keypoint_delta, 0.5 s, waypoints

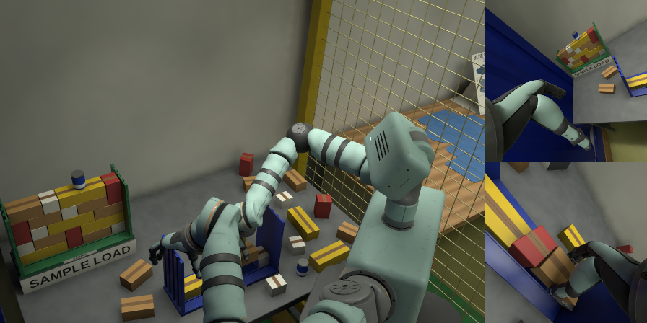R 55 1104 1080, 27 95 -15, -51 28 82, 46, tips 13 10 105, 18 68 105, 3 68 105. L -92 788 726, 0 100 0, 91 0 -42, 81, tips 13 10 103, 18 -89 104, 3 -90 105. Base. Camera 1188, 3 58 82, 100 -5 0

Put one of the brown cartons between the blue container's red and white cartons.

R500539502492503512507495488t501518498i499490499m500494499 L501500500499500500499500500 B500500500
